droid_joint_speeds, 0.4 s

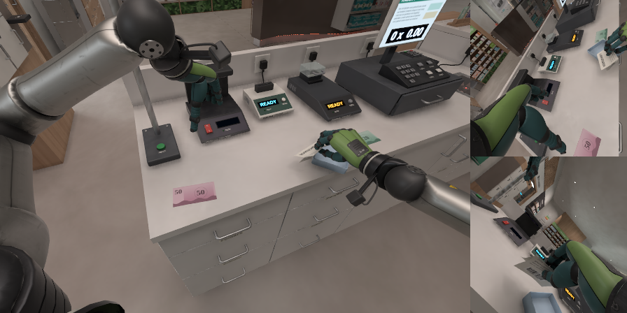R joints 74 41 -91 98 1 -7 65, 630 -11 1031, 52 45 -73, 34 67 66, 0, tips 15 41 124, 21 55 125, 4 55 125, -13 51 122, -27 53 109. L joints 79 64 -52 125 70 -97 55, 474 266 1174, 0 0 -100, -100 -3 0, 96, tips 15 12 123, 21 -106 124, 4 -106 125, -13 -107 122, -28 -104 102. Camera 123 33 1453, 63 29 -72, 41 -91 0

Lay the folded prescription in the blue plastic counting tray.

[0.31, -0.35, -0.35, -1.35, 0.03, 1.62, 0.11, 1.00, 0.000, 0.000, 0.000, 0.000, 0.000, 0.000, 0.000, 0.000, 0.000, 0.000, -0.003, 0.000, 0.000, -0.005, 0.000, 0.00, 0.00, 0.00, 0.00, 0.00, 0.00, 0.00, 0.00, 0.000, 0.000, 0.000, 0.000, 0.000, 0.000, 0.000, 0.000, 0.000, 0.000, 0.000, 0.000, 0.000, 0.000, 0.000]
